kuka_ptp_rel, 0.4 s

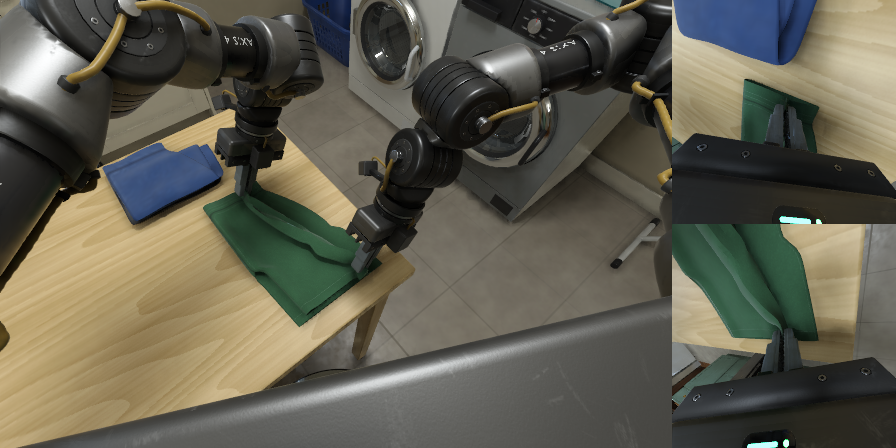R joints 91 33 -104 132 -56 0 -19, 341 -106 28, -19 38 -91, 39 -82 -42, 4. L joints 101 -19 -139 57 -78 42 2, 542 77 28, -20 38 -90, 40 -81 -43, 4. Torso joints 630. Base. Head -12 58. Camera 118 -15 531, 52 -11 -85, -21 -98 0

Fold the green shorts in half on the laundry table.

R: PTP_REL {A1 1.88, A2 -3.25, A3 -0.67, A4 1.17, A5 -2.93, A6 -2.10, A7 4.34}
R: GRIP(13.8)
L: PTP_REL {A1 1.32, A2 5.68, A3 6.88, A4 7.71, A5 2.80, A6 -6.98, A7 5.42}
L: GRIP(14.5)
